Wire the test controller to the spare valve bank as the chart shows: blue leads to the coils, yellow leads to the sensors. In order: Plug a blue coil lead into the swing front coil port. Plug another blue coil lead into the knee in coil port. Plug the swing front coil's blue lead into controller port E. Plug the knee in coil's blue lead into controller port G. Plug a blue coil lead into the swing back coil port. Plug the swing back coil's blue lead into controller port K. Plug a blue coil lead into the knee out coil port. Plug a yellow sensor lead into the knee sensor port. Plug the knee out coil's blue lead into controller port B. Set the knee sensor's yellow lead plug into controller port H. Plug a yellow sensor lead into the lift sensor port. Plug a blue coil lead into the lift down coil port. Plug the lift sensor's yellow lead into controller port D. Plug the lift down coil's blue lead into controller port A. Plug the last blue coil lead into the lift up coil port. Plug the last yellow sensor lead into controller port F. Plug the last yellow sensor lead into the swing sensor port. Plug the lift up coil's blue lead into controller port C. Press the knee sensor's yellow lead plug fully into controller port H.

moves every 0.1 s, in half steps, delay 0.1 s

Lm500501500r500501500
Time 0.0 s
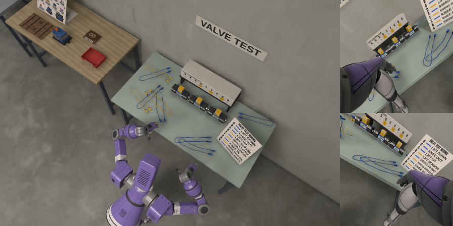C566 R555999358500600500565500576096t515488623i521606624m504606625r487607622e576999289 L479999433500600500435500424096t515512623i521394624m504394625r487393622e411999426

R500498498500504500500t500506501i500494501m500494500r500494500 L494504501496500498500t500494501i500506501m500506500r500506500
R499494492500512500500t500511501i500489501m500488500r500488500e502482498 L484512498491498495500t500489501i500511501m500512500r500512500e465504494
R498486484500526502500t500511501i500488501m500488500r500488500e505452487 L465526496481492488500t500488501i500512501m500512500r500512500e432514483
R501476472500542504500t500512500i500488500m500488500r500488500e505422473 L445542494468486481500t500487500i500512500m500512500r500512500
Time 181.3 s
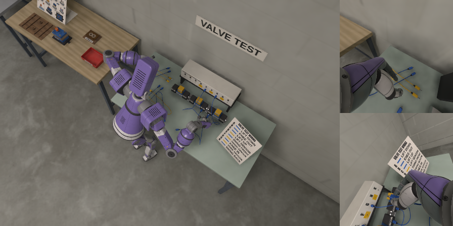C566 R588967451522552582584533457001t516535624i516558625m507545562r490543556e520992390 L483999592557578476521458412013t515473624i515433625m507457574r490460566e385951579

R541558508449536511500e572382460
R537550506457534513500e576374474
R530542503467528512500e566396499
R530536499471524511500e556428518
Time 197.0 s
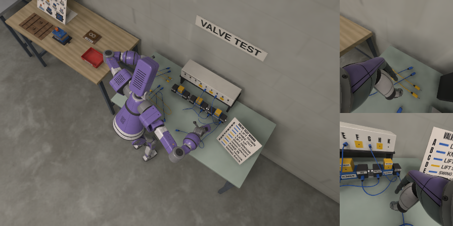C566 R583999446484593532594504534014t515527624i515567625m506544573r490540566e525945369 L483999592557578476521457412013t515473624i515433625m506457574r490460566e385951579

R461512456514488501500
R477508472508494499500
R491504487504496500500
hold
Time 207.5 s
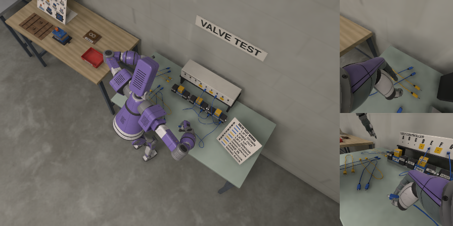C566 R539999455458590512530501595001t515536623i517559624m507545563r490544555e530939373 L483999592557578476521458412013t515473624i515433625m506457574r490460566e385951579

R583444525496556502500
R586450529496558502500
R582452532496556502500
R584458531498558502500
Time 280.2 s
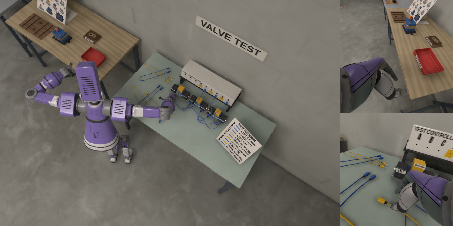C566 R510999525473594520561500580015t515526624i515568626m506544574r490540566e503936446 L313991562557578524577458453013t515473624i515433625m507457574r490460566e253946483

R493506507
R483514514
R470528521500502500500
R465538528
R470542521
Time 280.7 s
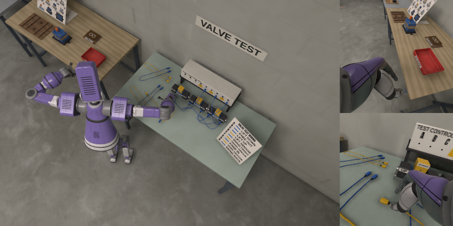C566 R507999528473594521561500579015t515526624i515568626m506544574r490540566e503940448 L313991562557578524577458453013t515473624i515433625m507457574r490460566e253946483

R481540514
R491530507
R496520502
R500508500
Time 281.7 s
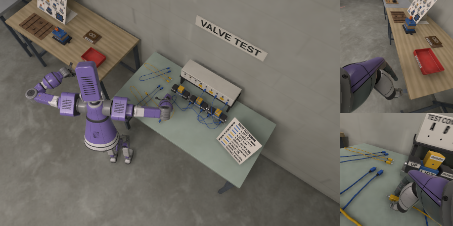C566 R502999531473594521561500579012t516527624i515566625m506544574r490540566e503949451 L313991562557578524577458453013t515473624i515433625m507457574r490460566e253946483

Rt501514496i502487496m500500497r500500497
Rt501509498i501492498m500500497r500500497
Rt500503499i500498499m500500497r500500497
R500498500i500498499m500500497
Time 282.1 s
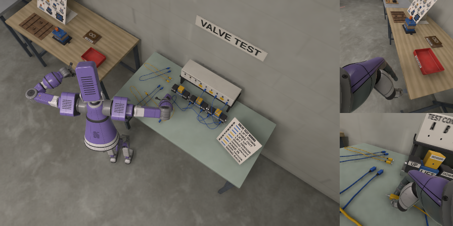C566 R502999531473594521561500579002t516534623i516558623m506544570r490540562e503949451 L313991562557578524577458453013t515473624i515433625m507457574r490460566e253946483

R498494500t500506499i500495499m500500497r500500497
R498486500m500500497
R500478498i501494499m500500497r500501497
R504468498i501493498m500500497
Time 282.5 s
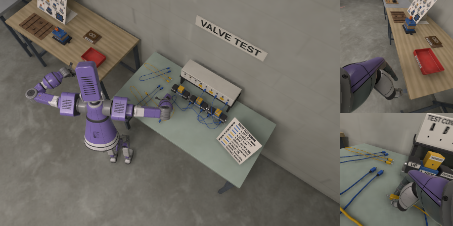C566 R502999531473594521561500579003t515534623i516559624m507544566r490540559e503948451 L313991562557578524577458453013t515473624i515433625m507457574r490460566e253946483

R506460497t501507498i501492498r500501498
R504456498m500501498r500501499
R502456496t501508498r500501499
R502464496
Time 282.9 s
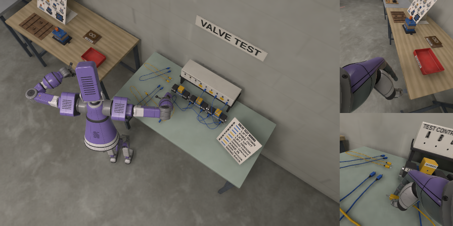C566 R502999531473594521561500579003t515534624i516558625m507544563r490542556e503941448 L313991562557578524577458453013t515473624i515433625m507457574r490460566e253946483

R502474496
R502486498
R500494500
hold
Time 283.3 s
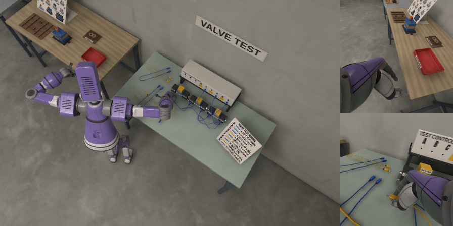C566 R503999530473594521561500579003t515534624i516558625m507545563r490542556e503936447 L313991562557578524577458453013t515473624i515433625m507457574r490460566e253946483

hold
R504486498500504500500t501509497i502491497r500501500
R514468495500508500500
R535446484498520500500
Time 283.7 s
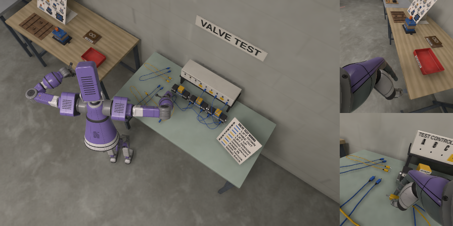C566 R503999530473594521563500578003t515534624i516558625m507545563r490543556e503935447 L313991562557578524577458453013t515473624i515433625m507457574r490460566e253946483

R556436474496532502500
R571434466496544502500t501510497i501489496
R582438461496552502500
R584448459496554504500t502512496i502487495e484450486
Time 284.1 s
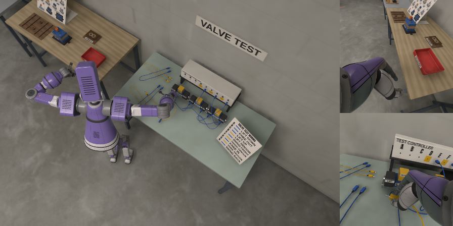C566 R516999524478594526581503559002t515534623i516558625m507545563r490543556e501923443 L313991562557578524577458453013t515473624i515433625m507457574r490460566e253946483

R588454457496556504500t502515495i503485494e485458492
R590466454496558504500t501509498i501491497e490470503
R590478456496558504500e495480513
R594484456498560504500e499490514
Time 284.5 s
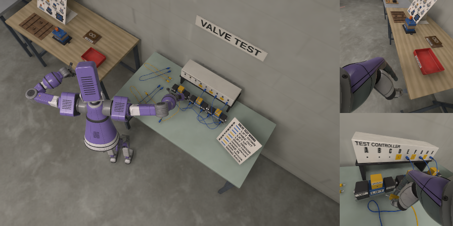C566 R535999515487594531597507521003t516534624i516558624m507545563r490543556e498914442 L313991562557578524577458453013t515473624i515433625m507457574r490460566e253946483

R592492454498558504500t502512496i502488496e504504516
R591498452498560504500t501509497i501491497e508516515
R592504454498560504500t501512496i502488496
R594514458498560504500t501514496i502486495
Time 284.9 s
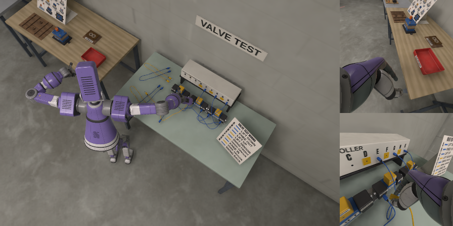C566 R555999506497594534597510478002t516534624i516558625m507545563r490543556e498914445 L313991562557578524577457453013t515473624i515433625m507457574r490460566e253946483

R591526464500556504500t502516494i503483493
R583544471500552504500t502519493i504481492
R571556483500544502500t502521492i504479491
R545556491500530500500t502522491i503478490
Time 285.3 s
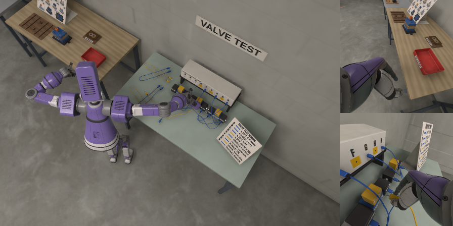C566 R573999499507594533581514443002t516535624i519558625m507545563r490543556e502928449 L313991562557578524577458453013t515473624i515433625m507457574r490460566e253946483

R520544500500514498500
R501532510500504498500t503518493i503481492
R490526515t503516494i502483493
R486516518t502508498i500490497r500500499
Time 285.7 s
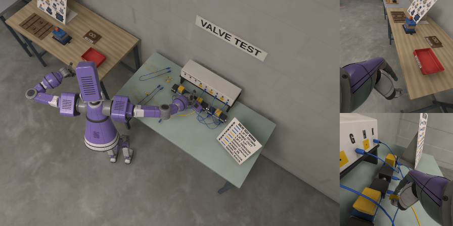C566 R577999499510594532575515435001t516535624i519558625m507545563r490543556e503945452 L313991562557578524577458453013t515473624i515433625m507457574r490460566e253946483

R484506518
R482500518i501491497
R484498516
R489500509
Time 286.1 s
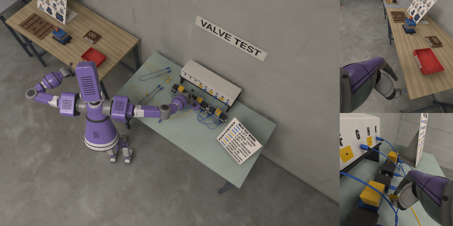C566 R573999503510594532575514435003t516533624i517558625m507545563r490543555e503946452 L313991562557578524577458453013t515473624i515433625m507457574r490460566e253946483

Rt500511497i501490497r500500501
hold
hold
R502498504494498505500
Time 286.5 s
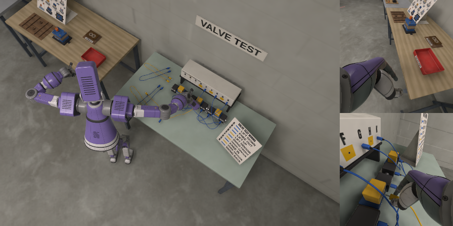C566 R573999504510594532575514435002t516534624i516558625m507545563r490543556e503946452 L313991562557578524577458453013t515473624i515433625m507457574r490460566e253946483

R505496506489498509500
R505498508489498509500
R505500508492500505500
R505500508496500502500
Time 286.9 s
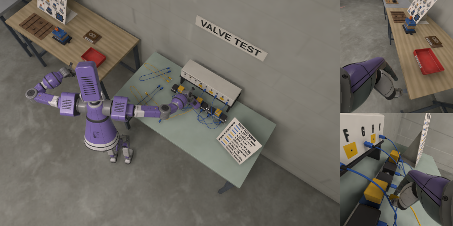C566 R573999505505596526575514435002t515534624i516558625m507545563r490543556e502951455 L313991562557578524577458453013t515473624i515433625m507457574r490460566e253946483

R505500508
R503502506
R503502508
R503500506
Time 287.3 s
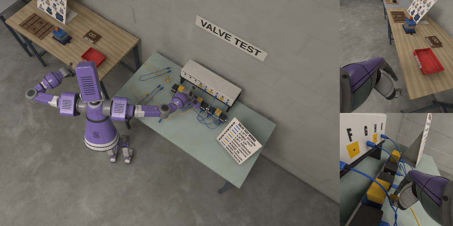C566 R574999506504597525575514435002t515534624i516558625m507545563r490543556e502955457 L313991562557578524577458453013t515473624i515433625m507457574r490460566e253946483

R503500508
Rt502513496i502487496
Rt502515495i502485494
Rt503517494i503483493
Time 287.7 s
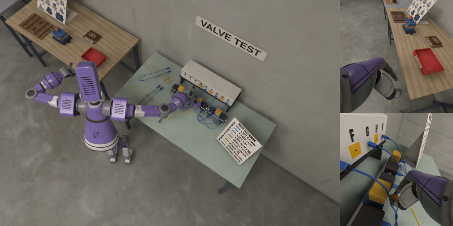C566 R574999507504597525575514435001t514535624i516558625m507545563r490543556e501956459 L313991561557578524577458453013t515473624i515433625m507457574r490460566e253946483

Rt503519493i504481492
Rt502511497i502489497
Rt501509497i500491497
Rt501510497i498488496
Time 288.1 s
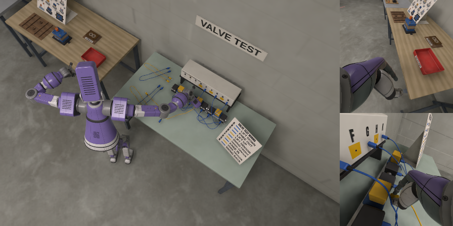C566 R574999507504597525575514435000t515537624i519557626m507545563r490543556e501956459 L313991562557578524577458453013t515473624i515433625m507457574r490460566e253946483

Rt501509497i500490496
hold
hold
R502500500t502512497i502488496
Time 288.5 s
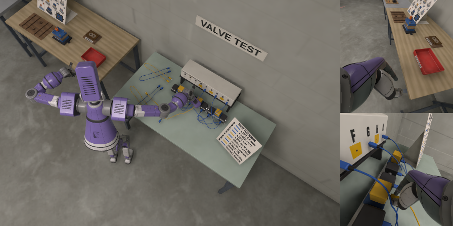C566 R574999507504597526575514435001t514535624i516557625m507545563r490543556e501956459 L313991562557578524577458453013t515473624i515433625m507457574r490460566e253946483

R502498500t502513496i502486495
R502498502500502500500t502514496
R502498504
R505500506
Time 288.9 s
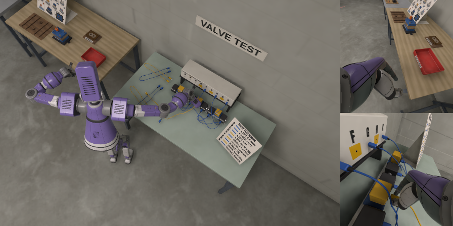C566 R575999507504597525574514434002t513535624i516558626m507545563r490543556e501957460 L313991562557578524577458453013t515473624i515433625m506457574r490460566e253946483

R505500508500502500500t503516495i503484494
R505500512t504519493i503481492
R505500514502502500500t505522492i504478491
R505500514t506524490i505476489
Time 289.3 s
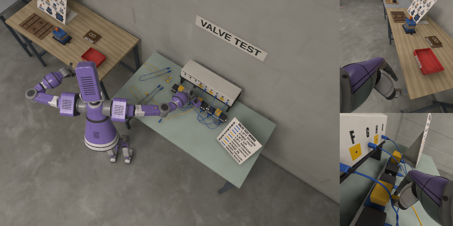C566 R576999508504597525573514433001t511535624i516558626m507545563r490543556e500958462 L313991561557578524577458453013t515473624i515433625m507457574r490460566e253946483

R508500515t507526489i505473487
Rt508529487i506470485
hold
Rt510528488
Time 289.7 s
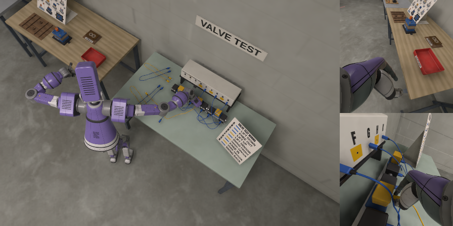C566 R576999508504597525573514433000t508537623i516558626m507545563r490543556e500959464 L313991561557578524577458453013t515473624i515433625m507457574r490460566e253946483

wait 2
R503500512
R503498514
hold
R502498516
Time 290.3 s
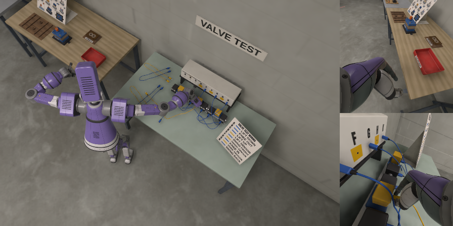C566 R576999509504597525573514433000t507537623i516558626m507545563r490543556e500960465 L313991561557578524577458453013t515473624i515433625m507457574r490460566e253946483

hold
R500500516
R502500516
hold
R504500516
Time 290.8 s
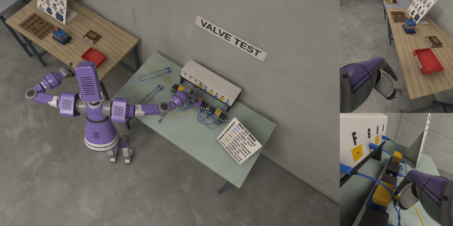C566 R576999509505597525573514432000t507537623i516558626m507545563r490543556e500960465 L313991561557578524577458453013t515473624i515433625m507457574r490460566e253946483

R506500515
hold
R504500518
hold
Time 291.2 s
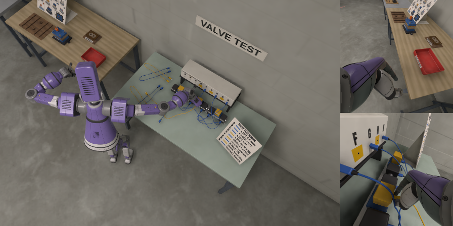C566 R576999509504597525572514433000t505537623i516558626m507545563r490543556e499960466 L313991561557578524577458453013t515473624i515433625m507457574r490460566e253946483

hold
hold
R499500512t513526490i506471486
R497500508t512524491i505472487
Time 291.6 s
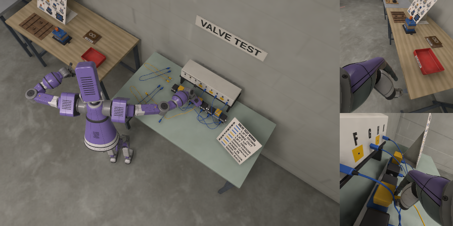C566 R577999509505597524572514432000t505538622i516558626m507545563r490543556e499960466 L313991561557578524577458453013t515473624i515433625m507457574r490460566e253946483

R494500503i505473488
R490500501t512523491
R489498495i504473488
R487496491t510522491i504473488
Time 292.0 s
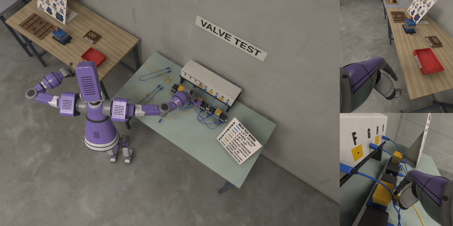C566 R576999509505597525573514433000t508537623i517559626m507545563r490543556e500959463 L313991562557578524577458453013t515473624i515433625m507457574r490460566e253946483

R491496491
hold
R494496497
hold
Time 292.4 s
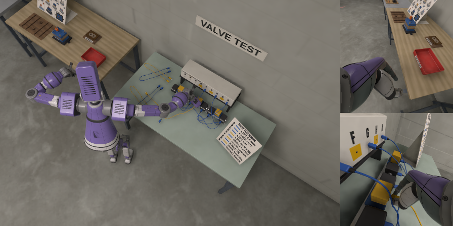C566 R575999508505596526573514433000t512537624i517559626m507545563r490543556e501957460 L313991562557578524578458453013t515473624i515433625m507457574r490460566e253946483

hold
R486492485t505522491i503474488
R473490477498498500500i503474489
R443486474498494498500
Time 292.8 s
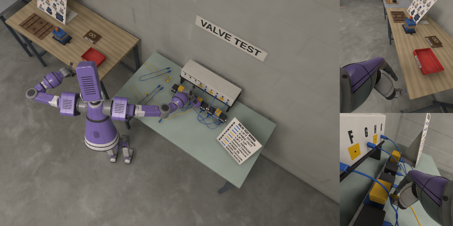C566 R573999506505596526573514433000t515537624i517558626m507545563r490543556e501956458 L313991562557578524577458453013t515473624i515433625m507457574r490460566e253946483

R412490481496490496500
R389502496494488499500
R385512514492486499500
R382524528492482497500
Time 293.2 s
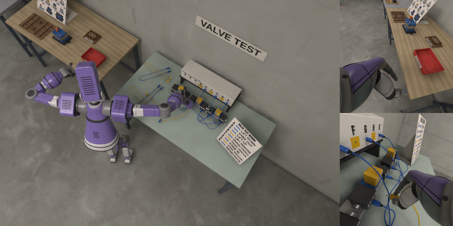C566 R555999504506597523578510438000t513537623i517556626m507545563r490543556e503936451 L313991562557578524577458453013t515473624i515433625m507457574r490460566e253946483

R385534536494480497500
R388546540494482497500
R398552541493484495500
R416560539495486494500
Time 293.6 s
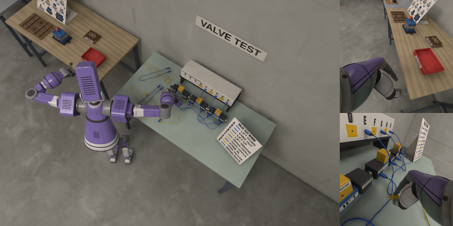C566 R532999511507598519586504449000t511537623i517556626m507545563r490543556e503941451 L313991562557578524577458453013t515473624i515433625m507457574r490460566e253946483

R433564533498488496500
R460554520498492498500
R481542508t508520493i503480491
R494530503500498500500t508513496i501487495
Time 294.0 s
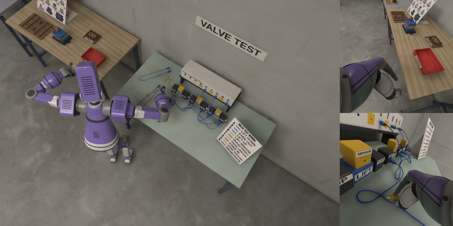C566 R520999516508598517589500455000t510538623i517556626m507545563r490543556e501960453 L313991562557578524577458453013t515473624i515433625m507457574r490460566e253946483

R500524498t508510498i501490497r500500499
R502518498t507511497i502491497
R502512498t504512497
Rt502511497i502489496
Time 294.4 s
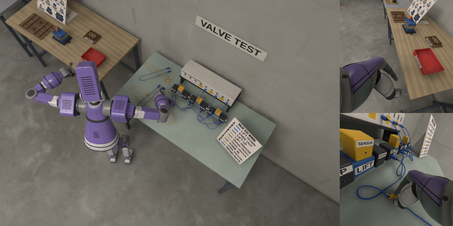C566 R520999516508598517590500456000t515536624i516557626m507545563r490543555e499964454 L313991562557578524577458453013t515473624i515433625m507457574r490460566e253946483

R502502498
hold
hold
hold
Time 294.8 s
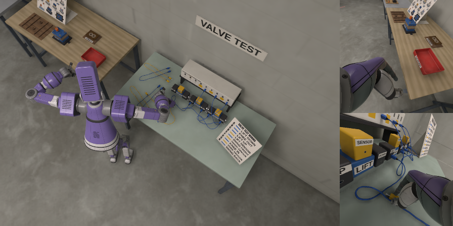C566 R520999516508598517590500456000t515536625i516557626m507545563r490543555e499964453 L313991562557578524577458453013t515473624i515433625m507457574r490460566e253946483

R498500500t501510497i502489496m500500501r500500501
R498500498t500502498i500497498m500500502r500498505
R498494498502500500500t500494499i499506499m500500506r500497509
R500484498504500498500t500492500i498509500m500499506r500499507
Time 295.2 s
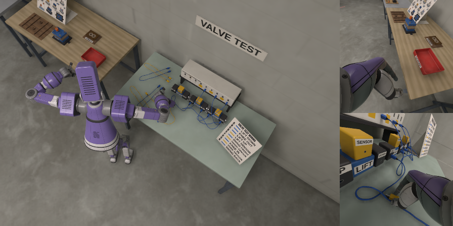C566 R519999516508598517590500456003t515534624i516558626m507545564r490542558e499964453 L313991562557578524577458453013t515473624i515433625m507457574r490460566e253946483

R497472492506500497500t501492500i499510500r500499506
R494466485510500495500i499505500m499500503
R489466475512500495500t500498500
R485470469512500495500m500500502
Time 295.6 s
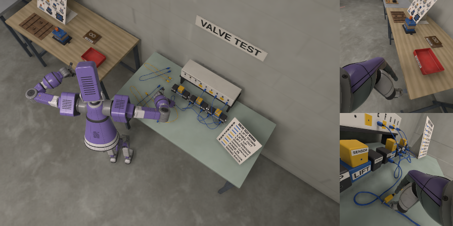C566 R519999514511597523590500456015t515526624i515568625m506544570r490540566e501958452 L313991562557578524577458453013t515473624i515433625m507457574r490460566e253946483

R483476468512500495500m500500502
R485484471510500495500m500500502
R488492479506500497500m500500502
R493494489504500500500
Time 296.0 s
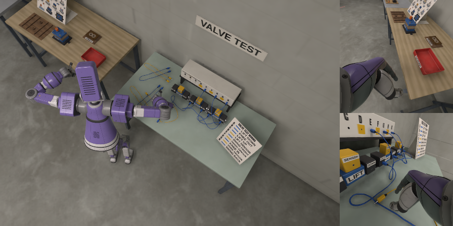C566 R516999508515594530590500456015t515526624i515568625m506544572r490540566e503945450 L313991562557578524577458453013t515473624i515433625m507457574r490460566e253946483

hold
Rm500500501
hold
R500500500
R500498500
R504484502498498500500
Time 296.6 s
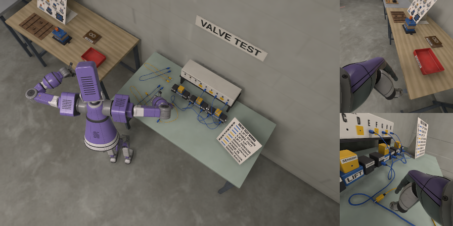C566 R515999507514594531590501456015t515526624i515568625m506544574r490540566e503943450 L313991562557578524577458453013t515473624i515433625m507457574r490460566e253946483

R513466505496494504500
R533444511493480511500e494410505
R550432517492464515500
R558436518491448513500
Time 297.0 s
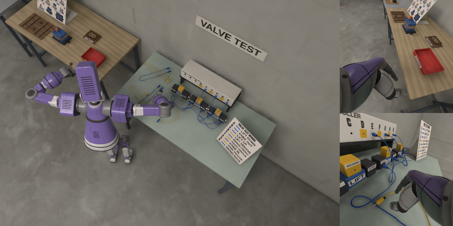C566 R518999508509595529593503462015t515526624i515568625m506544574r490540566e503933451 L313991562557578524577458453013t515473624i515433625m506457574r490460566e253946483

R556452516491436511500
R545480509494428505500
R532504503502428500500
R518528496510430495500
